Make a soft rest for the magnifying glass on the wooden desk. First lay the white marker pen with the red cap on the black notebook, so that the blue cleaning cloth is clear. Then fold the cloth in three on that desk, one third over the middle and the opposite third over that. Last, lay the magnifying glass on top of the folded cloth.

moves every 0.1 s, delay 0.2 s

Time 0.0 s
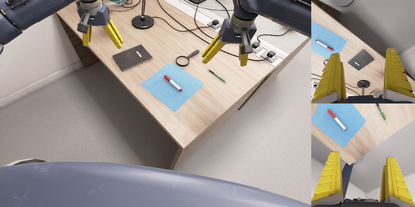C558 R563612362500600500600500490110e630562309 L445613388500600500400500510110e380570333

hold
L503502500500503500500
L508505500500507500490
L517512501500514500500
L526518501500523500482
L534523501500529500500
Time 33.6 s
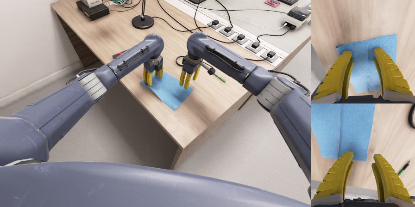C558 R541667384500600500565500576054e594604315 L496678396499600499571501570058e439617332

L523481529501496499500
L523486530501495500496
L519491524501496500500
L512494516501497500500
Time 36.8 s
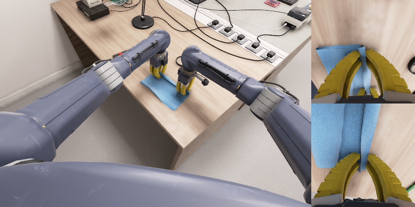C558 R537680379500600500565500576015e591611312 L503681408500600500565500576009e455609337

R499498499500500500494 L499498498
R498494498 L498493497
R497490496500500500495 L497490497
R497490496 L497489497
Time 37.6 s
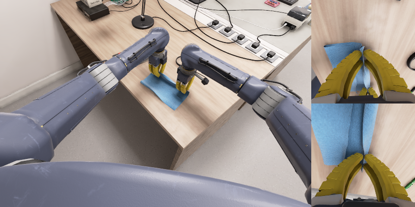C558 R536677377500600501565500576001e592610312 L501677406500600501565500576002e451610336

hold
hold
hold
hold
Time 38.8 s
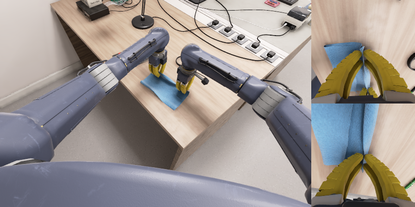C558 R536677377500600500564500576001e592610312 L501677406500600500565500576002e451610336

hold
hold
hold
hold
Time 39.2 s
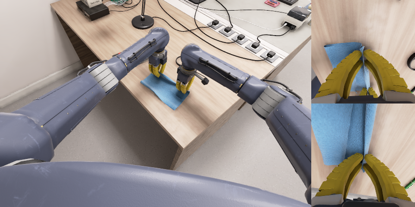C558 R536677377500600500565500576001e592610312 L501677406500600500565500576002e451610336

hold
hold
hold
hold
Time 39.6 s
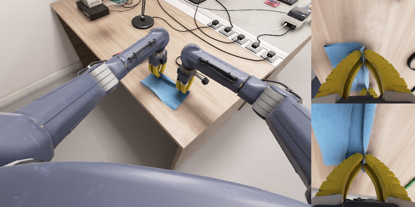C558 R536677377500600500565500576001e592610312 L501677406500600500565500576002e451610336

hold
hold
hold
hold
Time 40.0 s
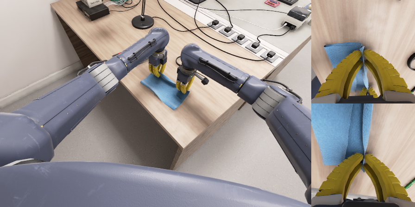C558 R536677377500600500565500576001e592610312 L501677406500600500565500576002e451610336

hold
hold
hold
hold
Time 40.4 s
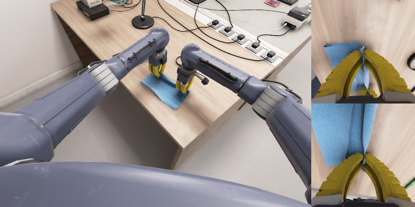C558 R536677377500600500564500577001e592610312 L501677406500600500565500576002e451610336

hold
hold
hold
hold
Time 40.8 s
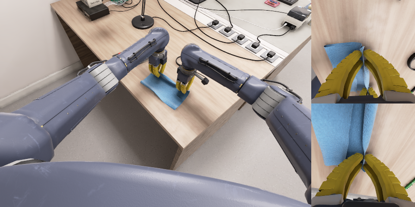C558 R536677377500600500564500577001e592610312 L501677406500600500565500576002e451610336

hold
hold
hold
hold
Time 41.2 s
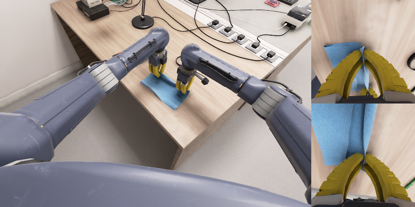C558 R536677377500600501564500577001e592610312 L501677406500600500565500576002e451610336

hold
hold
hold
hold
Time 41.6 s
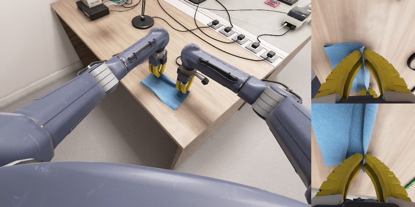C558 R536677377500600500564500576001e592610312 L501677406500600500565500576002e451610336

hold
hold
hold
hold
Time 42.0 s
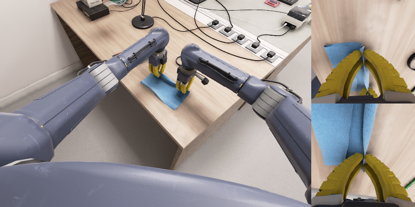C558 R536677377500600500564500576001e592610312 L501677406500600500565500576002e451610336

hold
hold
hold
hold
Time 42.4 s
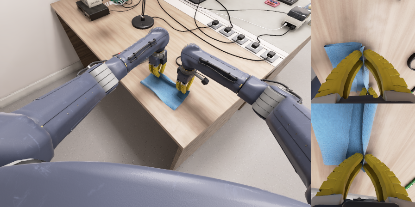C558 R536677377500600500564500577001e592610312 L501677406500600500565500576002e451610336

hold
hold
hold
hold
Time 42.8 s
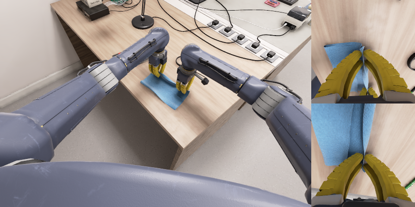C558 R536677377500600501564500577001e592610312 L501677406500600500565500576002e451610336

hold
hold
hold
hold
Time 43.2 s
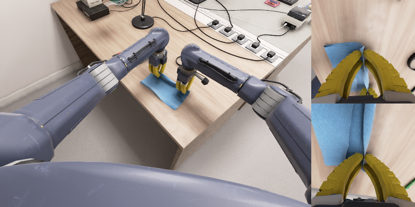C558 R536677377500600500564500576001e592610312 L501677406500600500565500576002e451610336

hold
hold
hold
hold
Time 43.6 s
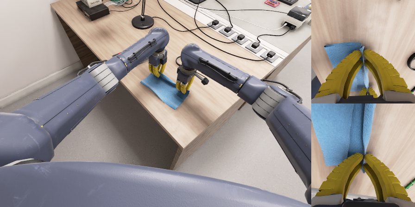C558 R535677377500600500565500576001e592610312 L501677406500600500565500576002e451610336

hold
hold
hold
hold
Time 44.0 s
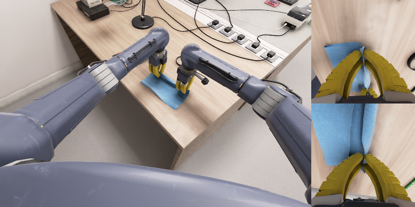C558 R536677377500600500564500576001e592610312 L501677406500600500565500576002e451610336

hold
hold
hold
hold
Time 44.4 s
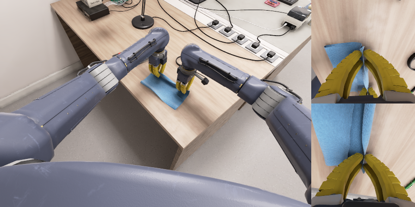C558 R536677377500600500564500576001e592610312 L501677406500600500565500576002e451610336

hold
hold
hold
hold
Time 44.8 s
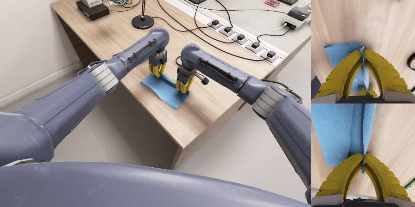C558 R536677377500600500565500576001e592610312 L501677406500600500565500576002e451610336

hold
hold
hold
hold
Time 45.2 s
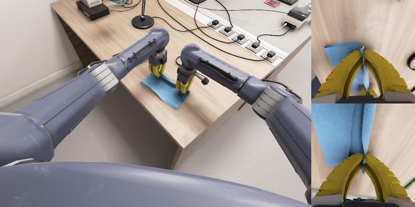C558 R536677377500600500564500576001e592610312 L501677406500600500565500576002e451610336

hold
hold
hold
hold
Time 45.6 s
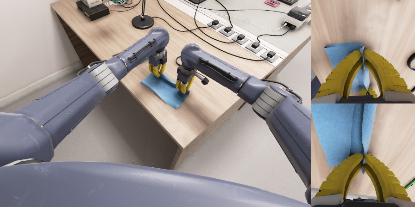C558 R536677377500600500564500576001e592610312 L501677406500600500565500576002e451610336

hold
hold
hold
hold
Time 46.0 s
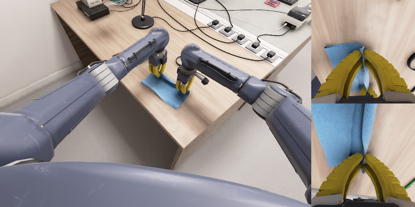C558 R536677377500600500564500576001e592610312 L501677406500600500565500576002e451610336

hold
hold
hold
hold
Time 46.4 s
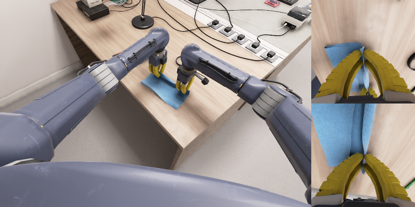C558 R536677377500600500564500576001e592610312 L501677406500600500565500576002e451610336

hold
hold
hold
hold
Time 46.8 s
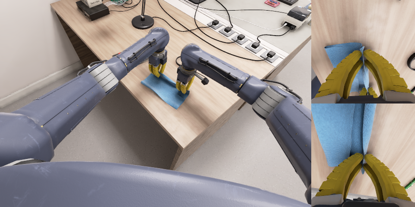C558 R536677377500600500564500576001e592610312 L501677406500600500565500576002e451610336

hold
hold
hold
hold
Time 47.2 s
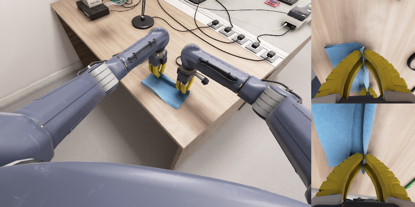C558 R536677377500600500564500576001e592610312 L501677406500600500565500576002e451610336

hold
hold
hold
hold
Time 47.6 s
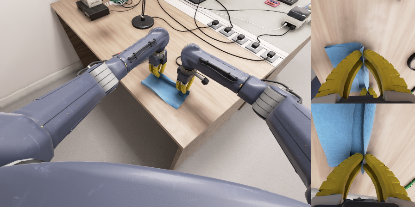C558 R536677377500600500564500576001e592610312 L501677406500600500565500576002e451610336

hold
hold
hold
hold
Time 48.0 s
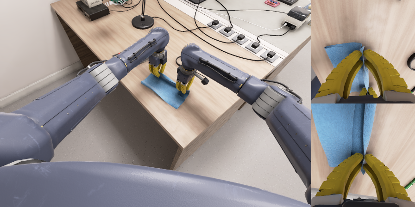C558 R536677377500600500564500576001e592610312 L501677406500600500565500576002e451610336

hold
hold
hold
hold
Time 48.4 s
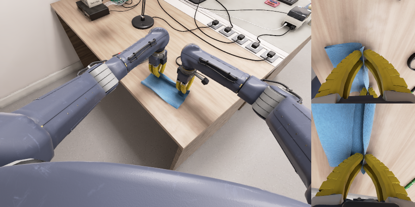C558 R536677377500600500564500576001e592610312 L501677406500600500565500576002e451610336

hold
hold
hold
hold
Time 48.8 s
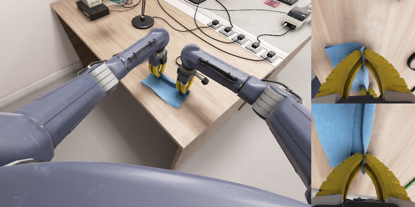C558 R536677377500600500564500576001e592610312 L501677406500600500565500576002e451610336

hold
hold
hold
hold
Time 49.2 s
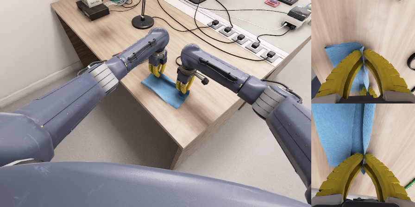C558 R536677377500600500564500576001e592610312 L501677406500600500565500576002e451610336

hold
hold
hold
hold
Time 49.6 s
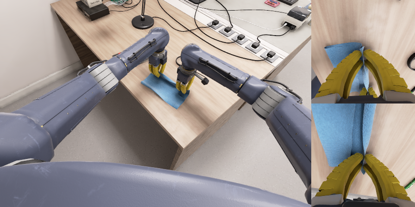C558 R536677377500600500564500576001e592610312 L501677406500600500565500576002e451610336

hold
hold
hold
hold
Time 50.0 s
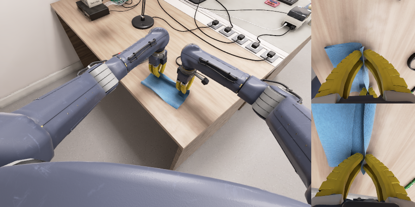C558 R536677377500600500564500576000e592610312 L501677406500600500565500576002e451610336

hold
R498497497e499502499 L498496498
R495494493 L495491494
R489493487 L488489487
